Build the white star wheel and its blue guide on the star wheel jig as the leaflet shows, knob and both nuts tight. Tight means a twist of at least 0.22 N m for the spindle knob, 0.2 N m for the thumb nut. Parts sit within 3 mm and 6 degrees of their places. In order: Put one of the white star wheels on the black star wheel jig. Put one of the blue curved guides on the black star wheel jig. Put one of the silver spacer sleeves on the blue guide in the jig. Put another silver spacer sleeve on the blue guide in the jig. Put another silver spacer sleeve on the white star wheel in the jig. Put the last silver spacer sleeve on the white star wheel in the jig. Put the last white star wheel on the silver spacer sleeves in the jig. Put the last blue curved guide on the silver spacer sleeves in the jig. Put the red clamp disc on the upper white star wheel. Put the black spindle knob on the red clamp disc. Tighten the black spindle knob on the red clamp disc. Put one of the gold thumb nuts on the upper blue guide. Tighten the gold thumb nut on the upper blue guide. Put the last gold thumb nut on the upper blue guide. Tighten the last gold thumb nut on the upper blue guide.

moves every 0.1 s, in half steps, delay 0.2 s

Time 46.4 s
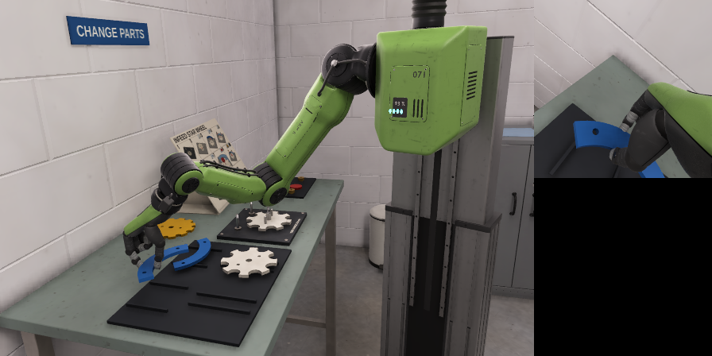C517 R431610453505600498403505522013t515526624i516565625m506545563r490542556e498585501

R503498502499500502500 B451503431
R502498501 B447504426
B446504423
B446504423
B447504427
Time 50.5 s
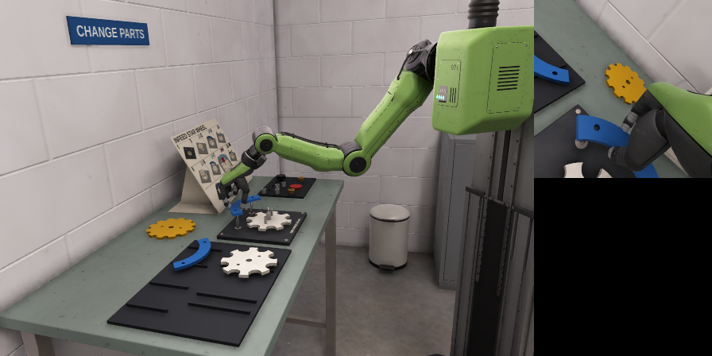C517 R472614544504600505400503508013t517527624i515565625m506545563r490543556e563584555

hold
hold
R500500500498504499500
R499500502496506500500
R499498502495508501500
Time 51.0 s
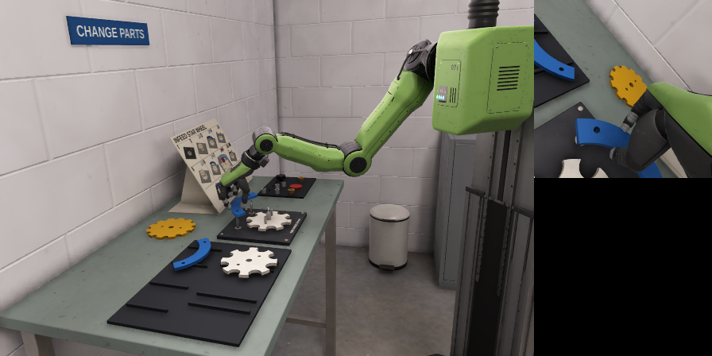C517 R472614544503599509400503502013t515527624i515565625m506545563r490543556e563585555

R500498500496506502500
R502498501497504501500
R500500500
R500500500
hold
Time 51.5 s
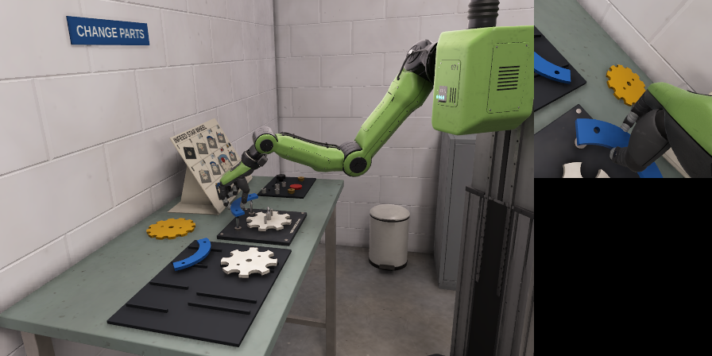C517 R472614544503600506400503507013t515527624i515565625m506545563r490543556e563585555

hold
hold
R503500499497502501500
R503502499
R503504499
R500504500
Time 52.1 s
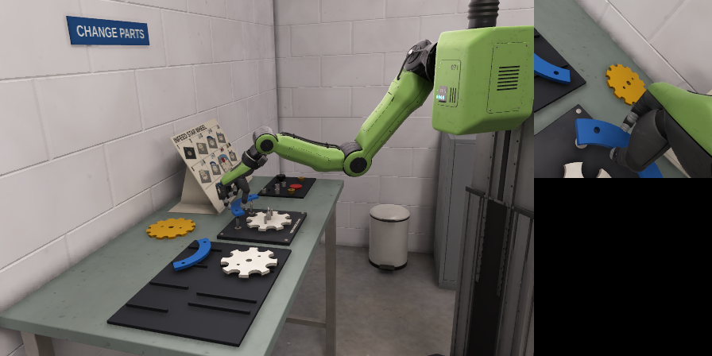C517 R472614544503600505400503509013t515527624i515565625m506545563r490543556e564585555

R500506500
R500506500
R500506500
R500504500
R500504500
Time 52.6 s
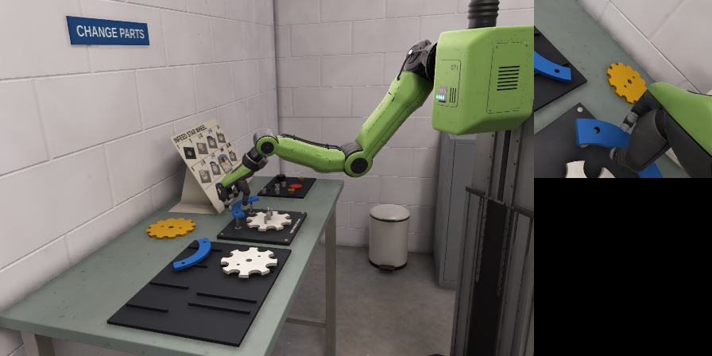C517 R472615544503600505400503509013t515527624i515565625m506545563r490543556e564585555

R500508500
R500510500
R500512500i507465483
R500512500
R500512500
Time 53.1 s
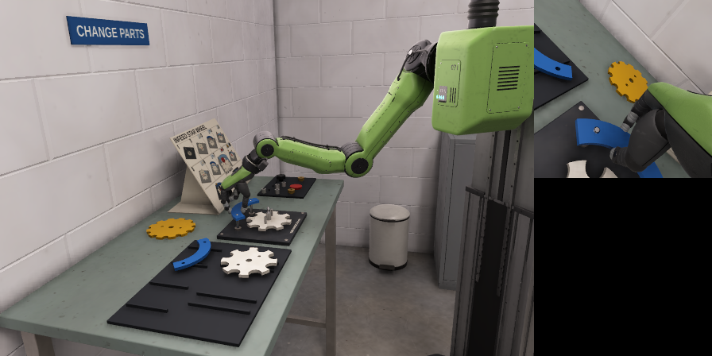C517 R472617544503600505400503509013t515527624i515565625m506545563r490543556e564585555

R500510500
R500512500
R500512500
R501512498
R501510498
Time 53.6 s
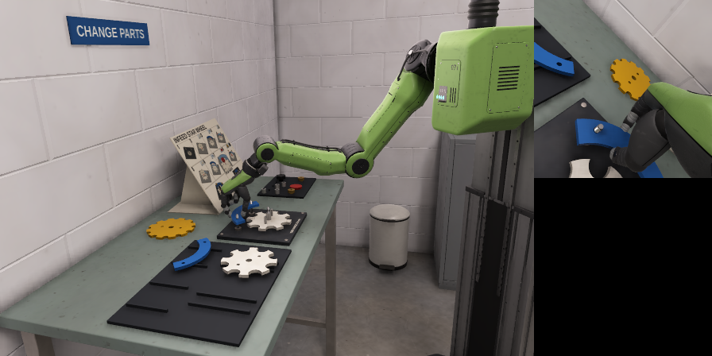C517 R472621544503600504400503508013t515527624i515565625m506545563r490543556e565586555

R501512498500500500500
R500512500
R500512500
R500510500
R500510500500502500500
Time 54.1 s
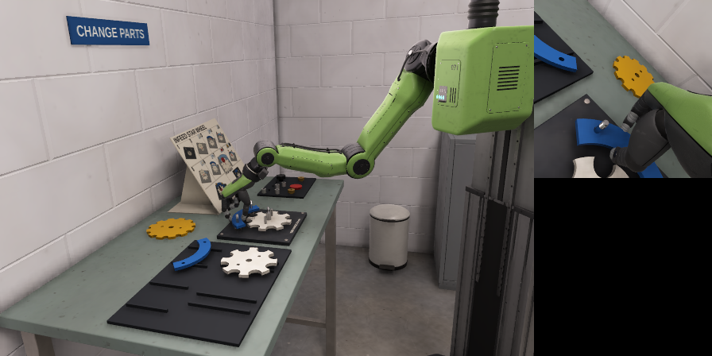C517 R472624544503600504400503508013t515527624i515565625m506545563r490543556e566586555

R498508499
R498506499500500500500
hold
hold
Rt500518495i503481494
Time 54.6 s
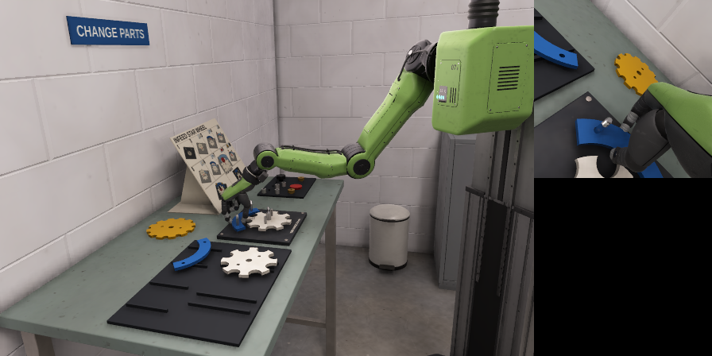C517 R472626544503600504400503508013t515527624i515565625m506545563r490543556e566586555

Rt500499500i500499500
Rt500499500i500501500
Rt500498500i500503500
Rt500498500i500504500
Rt500494500i500507500m500500502r500499502
Ri500508500m500500506r500498506
Rt500497500i500508500r500497507
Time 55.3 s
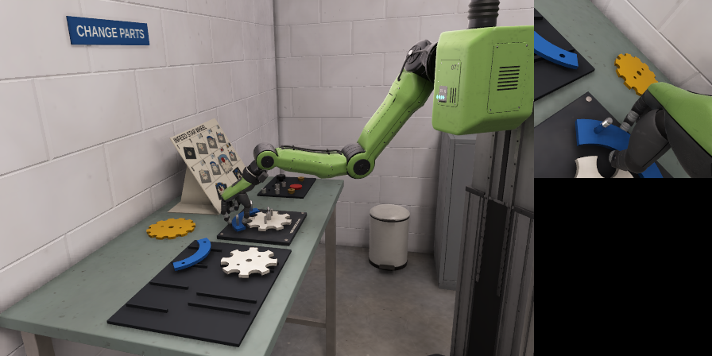C517 R472626544503600504400503508020t514522624i515569625m506545563r490543556e566586555

Rt501500500i500506500m500500506r500498506
Rm500499505r500500504
R500500500m500499505r500500503
R500498500t500501500i500499500
R500484500i500497500
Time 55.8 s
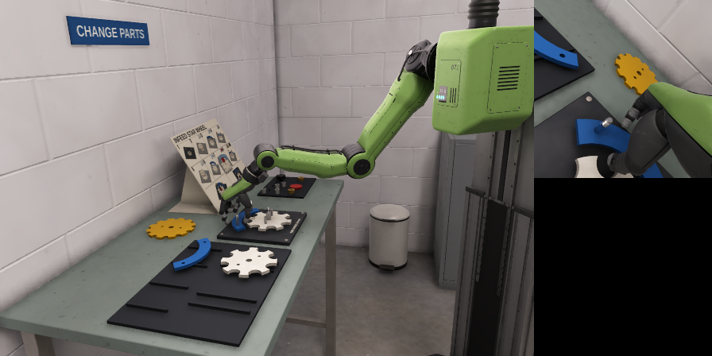C517 R472626544503600504400503508026t515519624i515577625m506544572r490540564e566586555

R500462500500502500500i500496500
R500442504502504501500
R502430513503506499500
R507438536504512498500
R513460570506522494500
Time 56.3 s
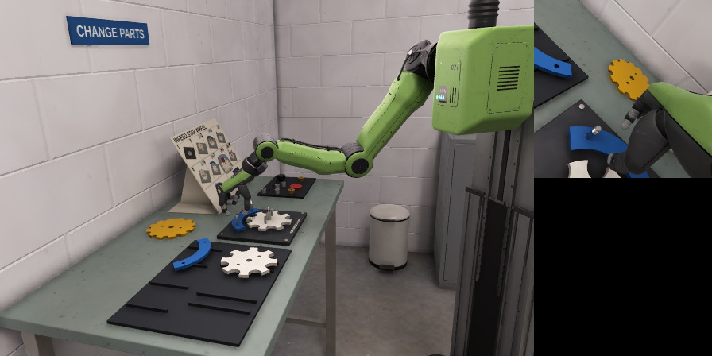C517 R472617544503600504401503510024t515520624i515574625m506543574r490540566e565586555

R518482593505530491500
R520494602505534491500
R521498603507534492500
R520500604508534493500
R522502605507534495500
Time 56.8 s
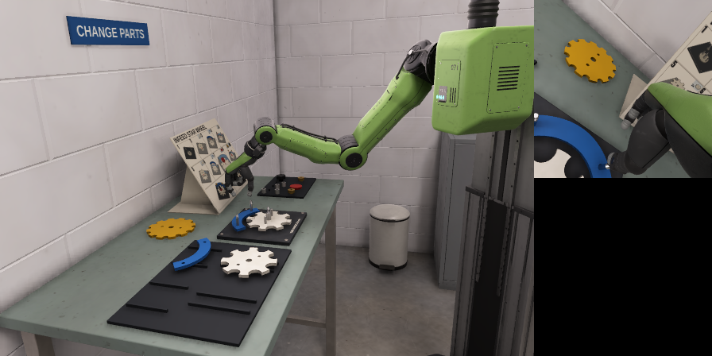C517 R476610564510599507406507533023t515520624i515574625m506543574r490540566e563582566

R525502605509534496500
R528504604509534496500
R530506603510534499500
R531508601509532501500
R534510601511532502500
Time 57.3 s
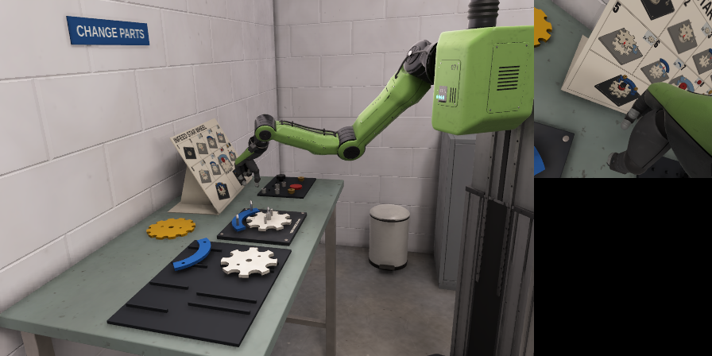C517 R482611591517598510421507561023t515520624i515574625m506543574r490540566e565578580

R534512593511530502500
R531518583508528502500
R524522567505522503500
R518528549503514502500
R512524530503508502500
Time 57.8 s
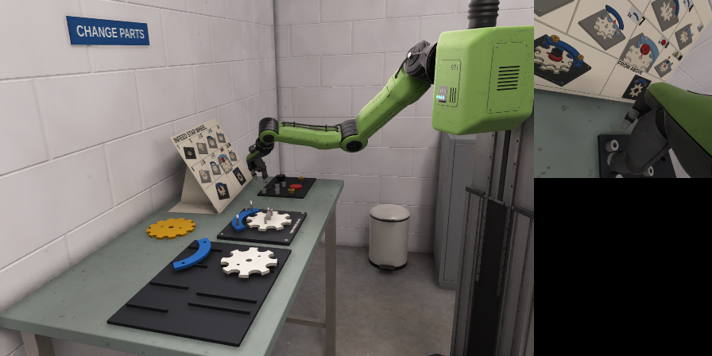C517 R490614615518598513441501580023t515520624i515574625m506543574r490540566e570574592

R506512513
hold
hold
hold
R500500500500500500500
R500510500500498500500
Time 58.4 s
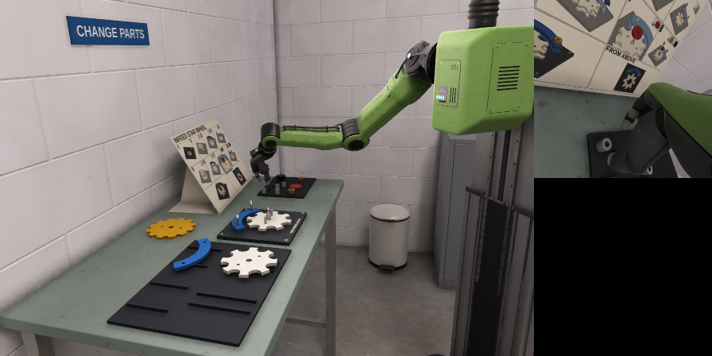C517 R492618620518598513445499583023t515520624i515574625m506543574r490540566e572574594

R498530499497496501500
R499540497
R500538500497498501500
R500526500
hold
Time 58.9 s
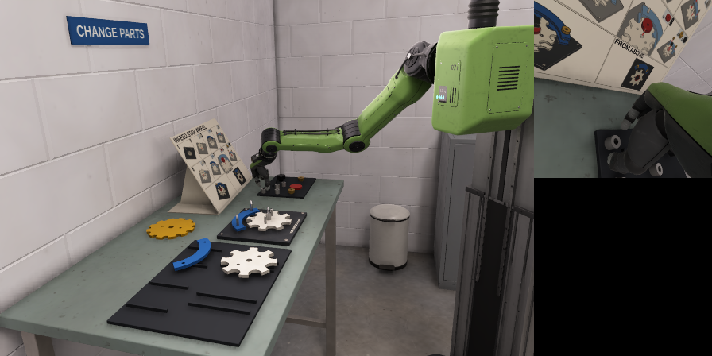C517 R492624620517598512443500582023t515520624i515574625m506543574r490540566e572575593

hold
R501500498500500500500
hold
R500500500
Rt500503500i500497500
Rt500511500i500489500
R497498501t500511500i500489500
Rt500511500i501489500
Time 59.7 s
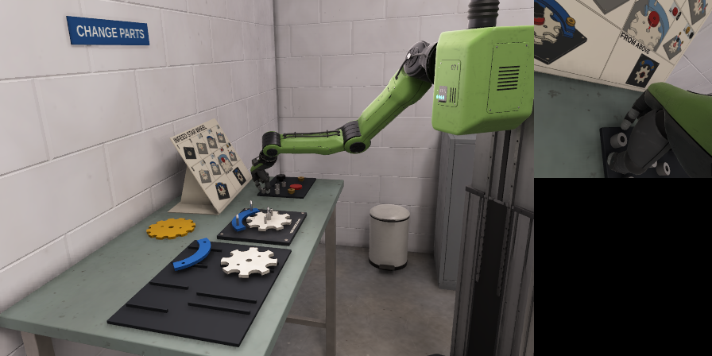C517 R492627620517598511443500582023t515521624i515573625m506543574r490540566e573576592

R499496502t500503499i500497499
R500478500503500499500t500501500i500498500
R499456495t500502499i500496499
R493442480504496498500t500508498i501491498m500500497r500501498
R489440463500490496500t501512496i502488496r500500497
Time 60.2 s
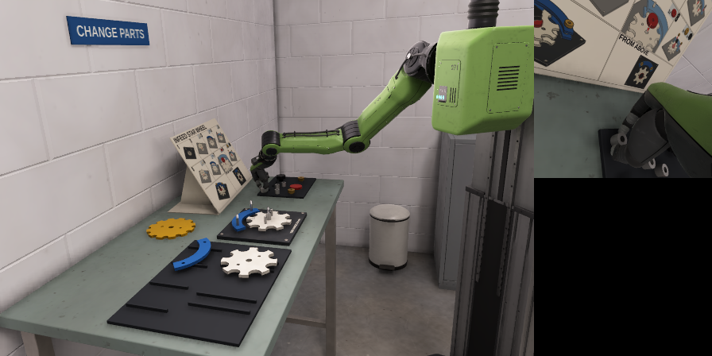C517 R492625621517598512443500582007t515531624i515562625m506544574r490540566e572575593

R483452437497480494500m500500497r500500497
R479468416495470493500t501512497m500500497r500500497
R478480406494466494500t501511497i502489496m500500497r500500497
R478486406494466494500m500500497r500500497
R477490408494464494500m500500497r500501497
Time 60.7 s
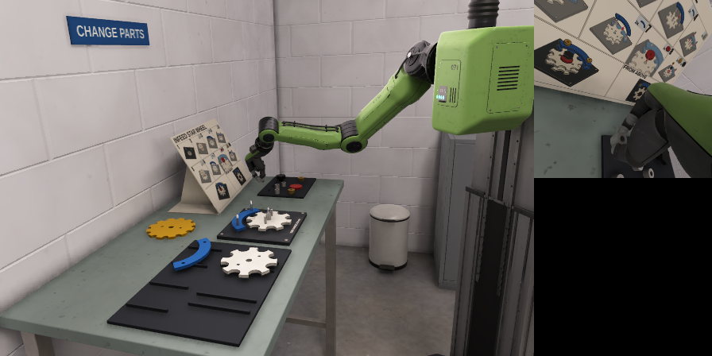C517 R488612608519597514432503573004t515533624i516560625m507544571r490540562e569575590

R476494410493464496500
R477498413495464497500m500500497r500501497
R476498410494464499500
R480500410496464500500m500500497r500501498
R485500410495464501500
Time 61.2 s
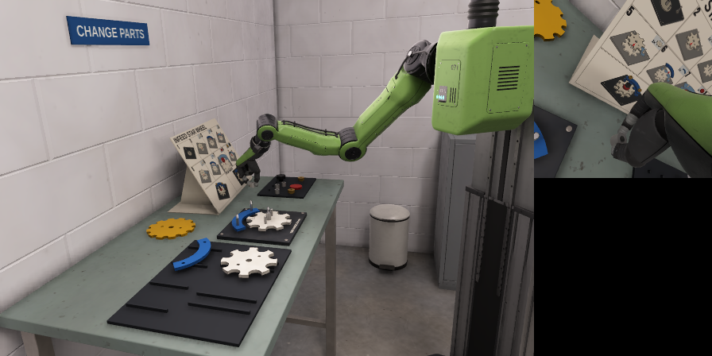C517 R483610585518597515413509548004t515533624i516560625m507544566r490542558e566579579

R485500410496464502500
R484500412496464502500m500501499r500501500
R483502414498464503500
R484500412499464506500
R486498413499466506500
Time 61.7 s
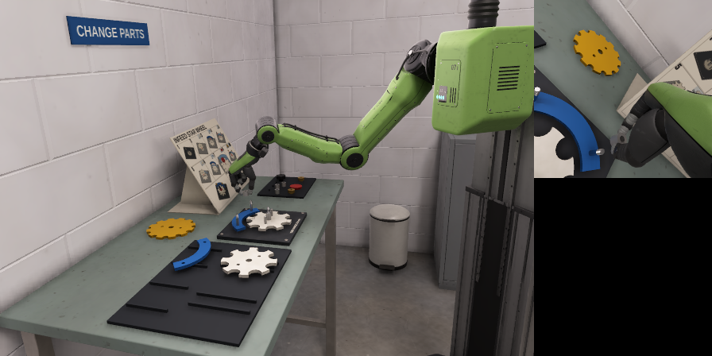C517 R477610561511598518401509513004t515533624i516560625m507545563r490543556e564583563

R488498417500466507500
R490502425500468507500
R492506433500474507500
R495512449500480507500
R497516461500484504500
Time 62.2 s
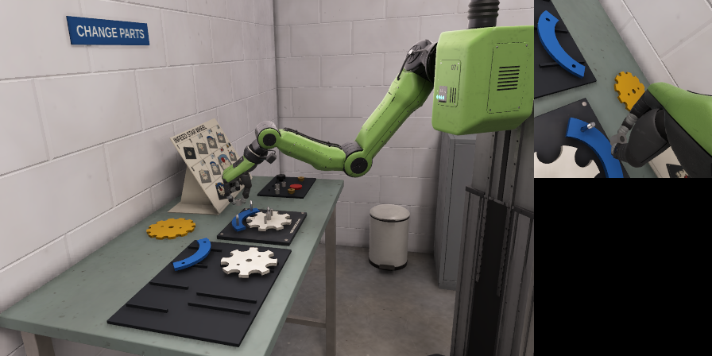C517 R473610540500598520402503483004t515533624i516560625m507545563r490543556e564586552

R500514479
R500504493499498502500
hold
hold
hold
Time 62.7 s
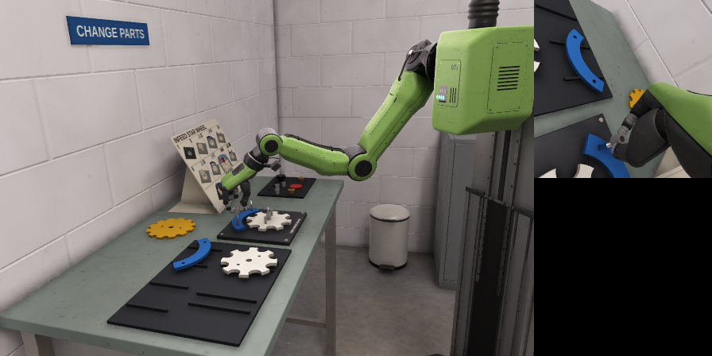C517 R473612534495598520403501474004t515533624i516560625m507545563r490543556e565586549

hold
R501500498
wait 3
R500500500499502502500
R501500503496506502500
R501500505496506502500
R502504504
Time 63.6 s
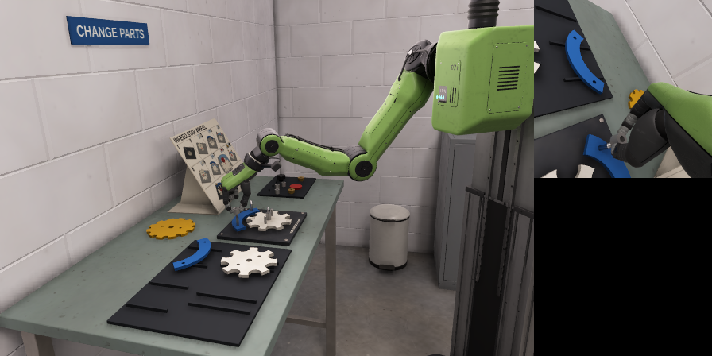C517 R473612534495598519403500474004t515533624i516560625m507545563r490543556e566587549

R502508501
R500510500
R500510500
R502512501
R502512501
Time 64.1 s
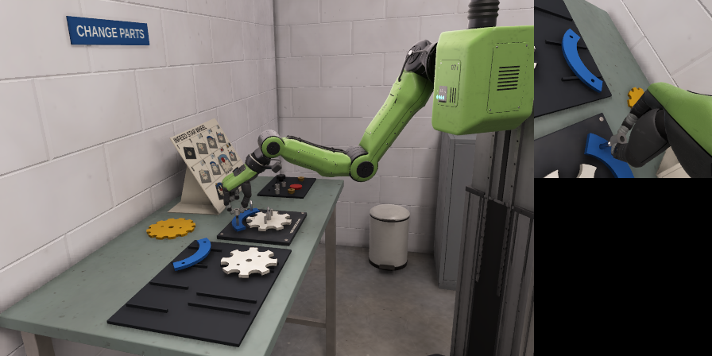C517 R473614534494598517403498477004t515533624i516560625m507545563r490543556e567587550

R500510500
R500510500
R500512500
R500512500
R500512500
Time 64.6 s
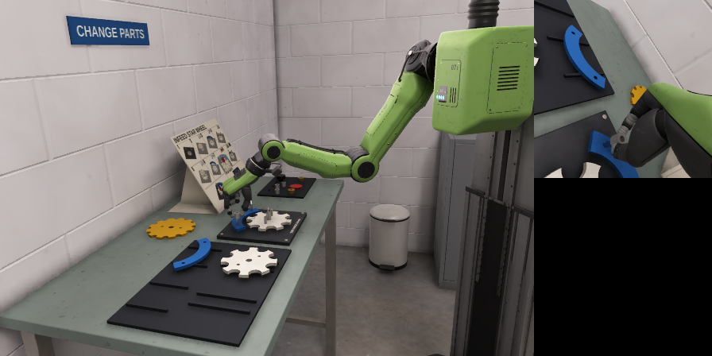C517 R473617534494598517403498477004t516533624i516560625m507545563r490543556e568588550

R500512500500498500500
R500512500
R500512500
R500512500
R500510500
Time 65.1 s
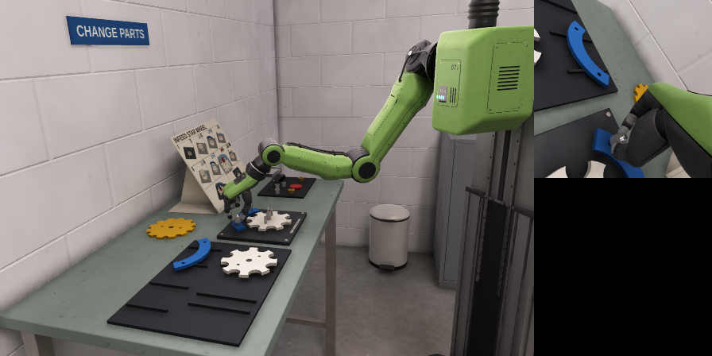C517 R473620534494598517403499476004t516533624i516560625m507545563r490543556e568588550

R500508500
R500506500
hold
hold
hold
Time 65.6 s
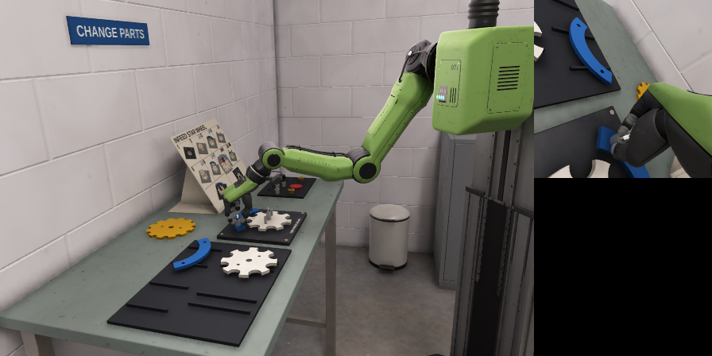C517 R473622534494598517403498476004t516533624i516560625m507545563r490543556e569589550

Rt501506499i501495499
Rt500499500i500499500
Rt500499500i500501500
Rt500497500i500502500
Rt500497500i500504500
Rt500495500i500506500m500500502r500499502
Ri499505500m500497504r500498506
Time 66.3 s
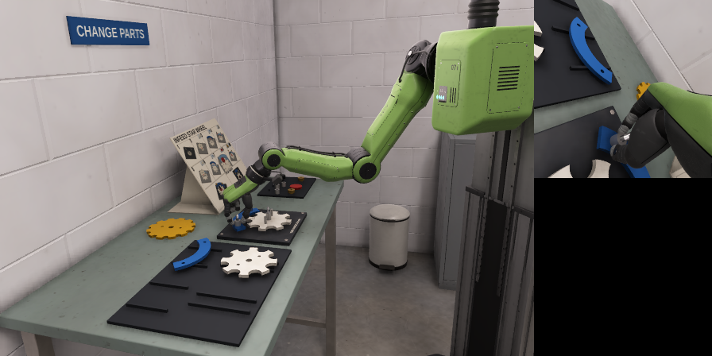C517 R473622534494598517403498476008t516530624i516562625m507545563r490543556e569589550

Rm500498508r500497507
Rt499498500i499502500m500499507r500498506
Rm499501505r500499504
Rm499501504
R501496498m500500502r500500502
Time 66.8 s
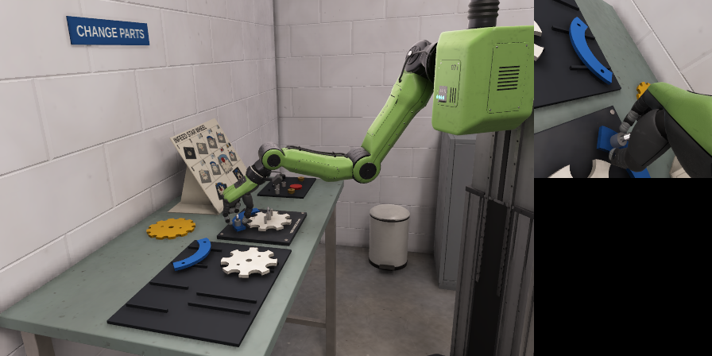C517 R473622534494598517403498476015t515525624i515568625m507543571r490540564e569589550

R501484498m500500502
R501466498
R504450509501504498500
R509444528502510497500
R516454553501520494500
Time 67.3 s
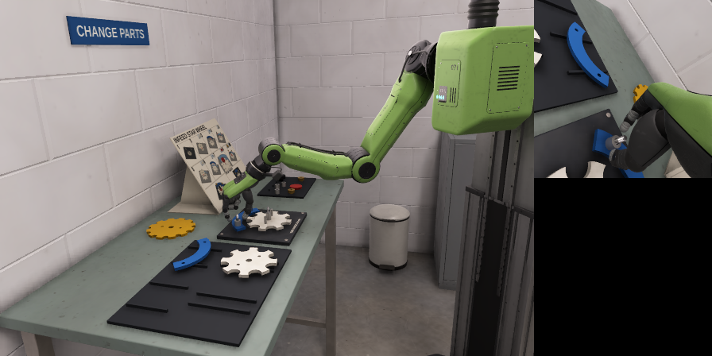C517 R473616535495598518403499477016t515525624i515569625m506543574r490540566e568588550

R522474578502528489500
R527490592503534488500
R528498595503536490500
R528500595505536491500
R530502596507536492500
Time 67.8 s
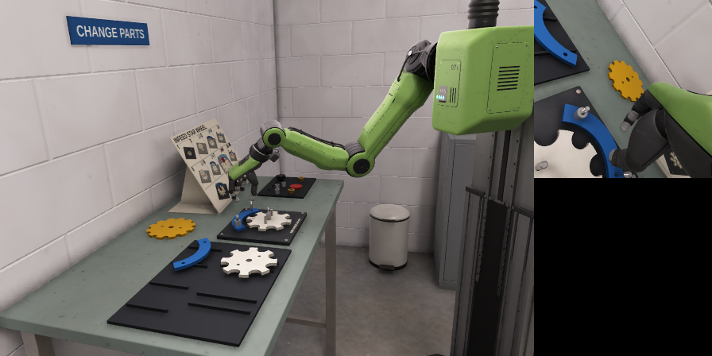C517 R480610554507598519400506502016t515525624i515569625m506543574r490540566e567586562

R533502595506536494500
R535504594507538495500
R534502593507536495500
R532502592509536496500
R535504592510536499500
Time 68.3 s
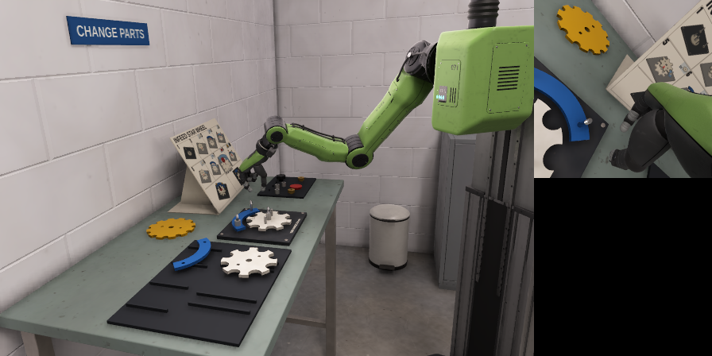C517 R489610578518596520407511535016t515525624i515569625m506543574r490540566e571583577

R538506589509536501500
R541506589511536502500
R541508589511536504500
R537514584511534504500
R532516576509530505500
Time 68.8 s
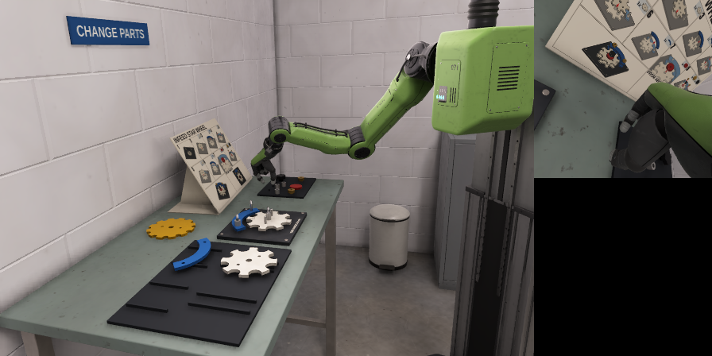C517 R498612599524595521421506562016t515525624i515569625m506543574r490540566e575580589

R524520562509524505500
R519528548504516505500
R511524529502510504500
R505512515
hold
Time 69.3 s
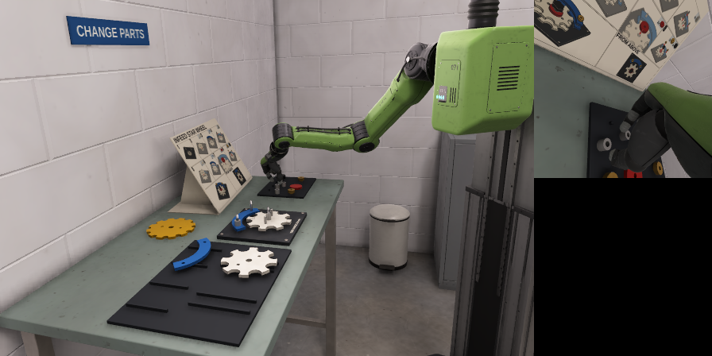C517 R504618615525595521437499578016t515525624i515569625m506543574r490540566e581577598

hold
hold
R501518498498498499500
R501536498496496500500
R501540498
R500532500497498501500
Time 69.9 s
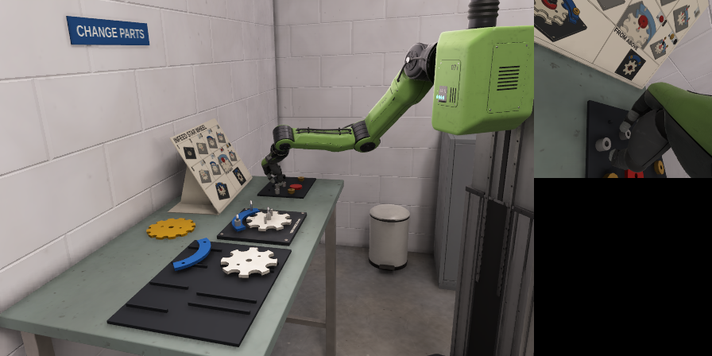C517 R505620616524595521437499578016t515525624i515569625m506543574r490540566e582577598

R500518500
hold
hold
hold
hold
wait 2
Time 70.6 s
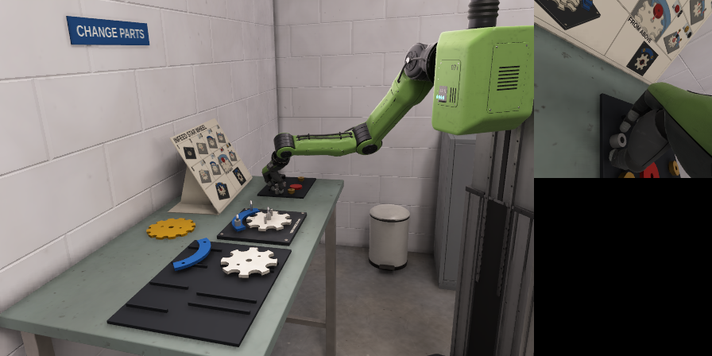C517 R505626616524595519436500577016t515525624i515569625m506543574r490540566e583578597

hold
Rt500508500i500492500
Rt500502500i500498500
Rt501507499i501493499m500501499r500500498
Rt500504500i500495500m500501500r500501500
Rt500503500i500496500
Rt500499500i500501500r500500501
Rt501502499i501497499
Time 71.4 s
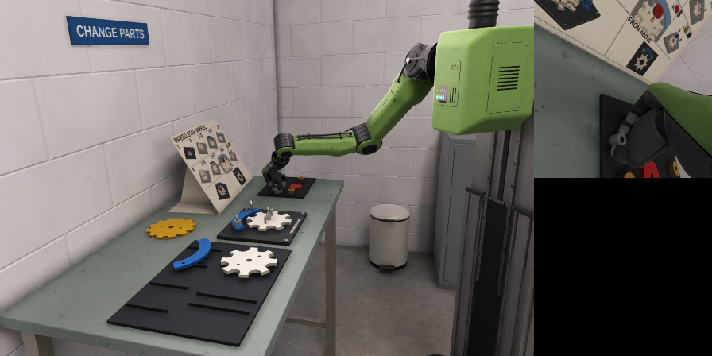C517 R505626616524595519436500577006t515532624i515562625m506544574r490540565e583578597

Rt501507498i501492498m500500497r500500497
R500486500t501512497i502487496
R500464500504502500500m500500497r500500497
R495446488503498499500m500500497r500500497
R487442467502490497500t500511497m500500497
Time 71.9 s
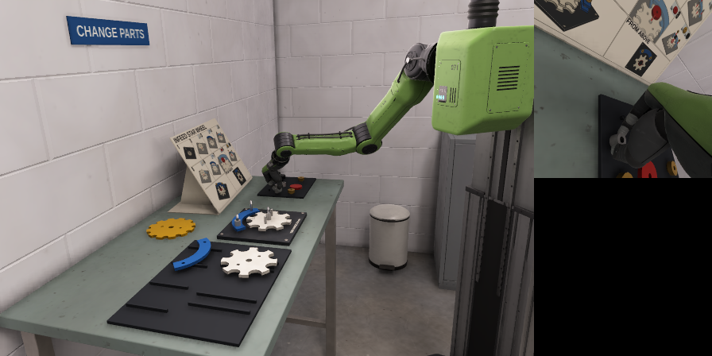C517 R505624616524595520436500577004t516533624i516560625m506544571r490541563e583578597

R479448449499478495500m500500497r500500497
R471462430497470494500m500500497r500501497
R470476420494464494500
R469484417493462496500t501511497m500500497r500501497
R469490422495462497500
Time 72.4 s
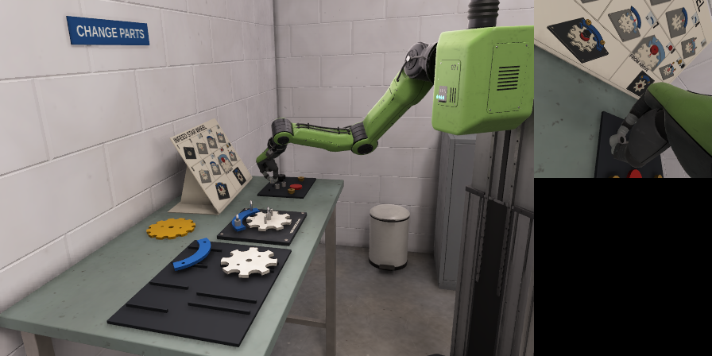C517 R500612605523594523424503565004t515533624i516560625m506544567r490541559e579578595

R466494423496462500500m500500497r500501498
R466496423496460500500
R470496425497462501500
R472498424498462503500
R474500425499462506500
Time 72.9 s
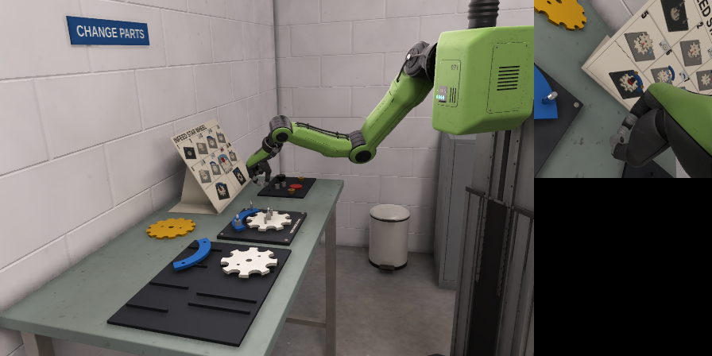C517 R491610585516595527406506534004t515533624i516560625m507544563r490543556e575582584

R477502429500462504500
R480502435501466505500
R484508444501472505500
R487514458500478504500
R493516473501486503500
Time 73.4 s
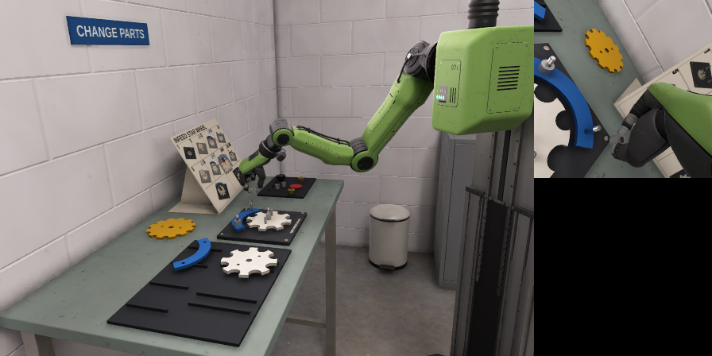C517 R484610567503595530400502502004t515533624i516560625m507544563r490543556e573587573

hold
hold
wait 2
R499500497
hold
hold
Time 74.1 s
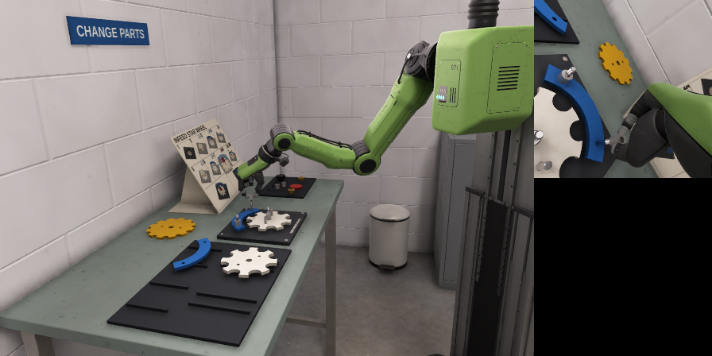C517 R483612563499595531400501494004t515533624i516560625m507544563r490543556e574588570

R500500500500500500500
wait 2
R500500500499502502500
R496500502498504503500
R495502504498504503500t502511497i501490497m500501500
R498506503
R500508500
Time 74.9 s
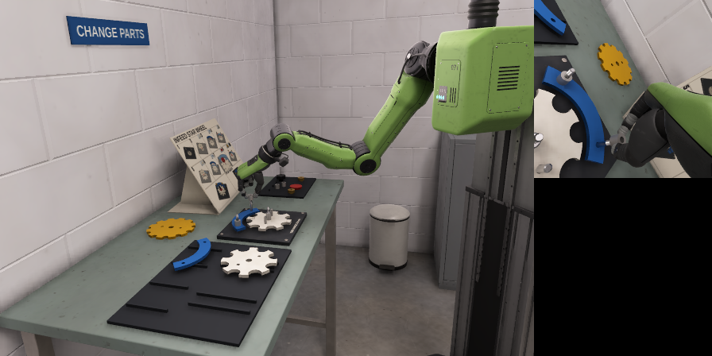C517 R482612563498596529400499495004t515533624i516560625m507544563r490543556e574588570

R500510500500498500500
R500510500
R500514500500498500500
R500518500
R500520500
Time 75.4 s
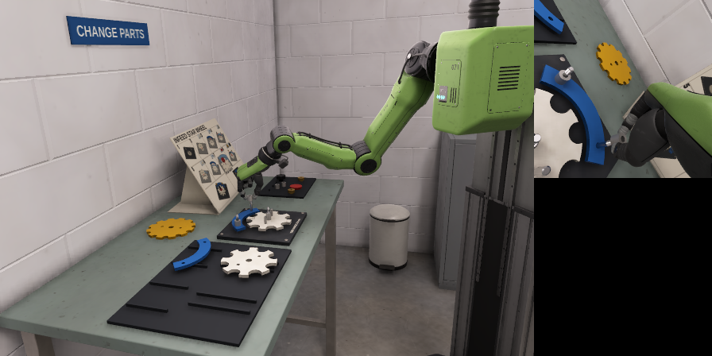C517 R482613563497596529400498495004t515534624i516560625m507545563r490543556e575588570

R497514501500498500500
R497514501
R497514501
R497514501
R498512499500498500500
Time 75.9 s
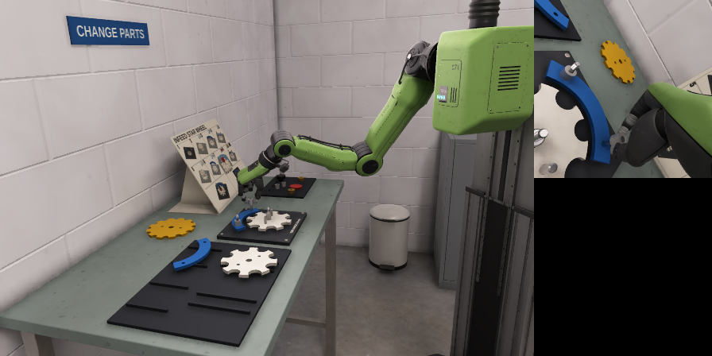C517 R482617563497596529400499494005t517532624i516559625m507545563r490543556e576589570

R498512499
R497514501t499513496
R497514501
R499512502500498500500
R499508502
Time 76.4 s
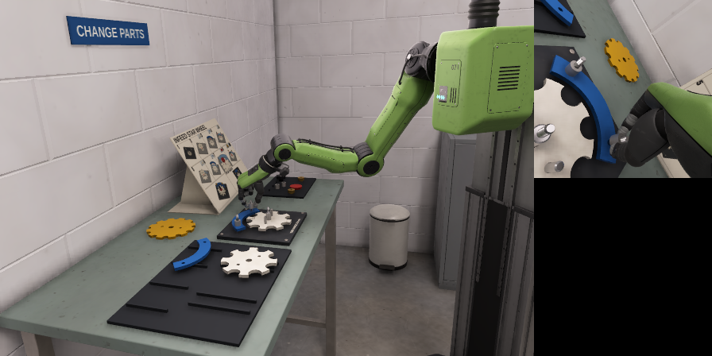C517 R482620563497596529400499493005t517532624i516559625m507545563r490543556e577590570

hold
R498502499
hold
hold
hold
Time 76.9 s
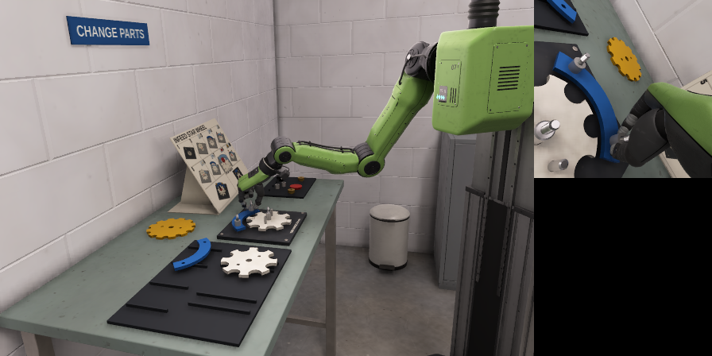C517 R482622563497596529400499492005t516532624i516559625m507545563r490543556e577590569

R499500502t500506498i501496499
Rt500501500i500500501
Rt500499500i500501500
Rt500497500i500502500
Rt500496500i500504499
